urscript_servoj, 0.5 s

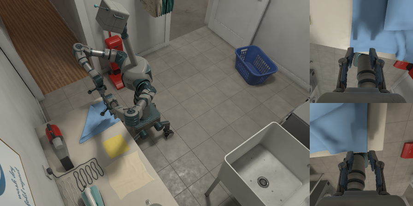R joints 123 30 -108 134 -80 73 -78, 337 -76 827, -1 0 -100, -5 -100 0, 38. L joints 131 42 -118 139 99 -69 103, 343 142 825, 1 0 -100, 23 -97 1, 38. Torso joints 205. Base. Camera 596 1156 2310, -32 -51 -80, -85 53 0
servoj([2.1464, 0.5300, -1.8838, 2.3359, -1.3988, 1.2665, -1.3639]) # right
rq_move(154) # right
servoj([2.2826, 0.7271, -2.0586, 2.4195, 1.7278, -1.2046, 1.8037]) # left
rq_move(154) # left
set_torso([0.205])
set_base([0.000, 0.000, 0.0000])

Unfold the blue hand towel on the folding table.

servoj([2.1393, 0.5312, -1.8897, 2.3359, -1.4089, 1.2643, -1.3682]) # right
rq_move(162) # right
servoj([2.2787, 0.7329, -2.0701, 2.4275, 1.7139, -1.1985, 1.7983]) # left
rq_move(162) # left
set_base([0.000, 0.000, -0.0001])
